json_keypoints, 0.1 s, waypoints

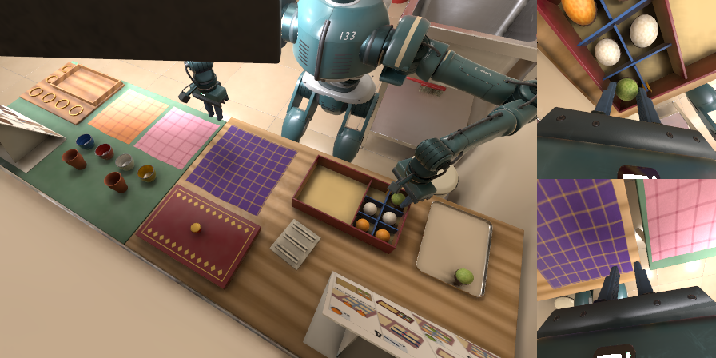R 382 -265 122, 0 0 -100, 0 -100 0, 26. L 350 379 58, 0 0 -100, -67 -74 0, 37. Base. Camera 860 268 785, -44 -31 -85, -51 86 -5
{"right": {"points": [382.1, -265.1, 241.6, 382.1, -242.1, 121.6, 382.1, -288.4, 121.7]}, "left": {"points": [349.9, 379.6, 178.0, 331.4, 358.1, 58.0, 369.3, 400.5, 58.0]}, "base": [0.0, 0.0, 0.000]}

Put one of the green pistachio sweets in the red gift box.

{"right": {"points": [382.0, -265.3, 240.8, 382.1, -242.1, 120.8, 382.1, -288.4, 120.8]}, "left": {"points": [350.0, 379.8, 159.7, 333.1, 359.8, 39.6, 368.4, 399.2, 39.7]}, "base": [-0.2, 0.0, 0.000]}
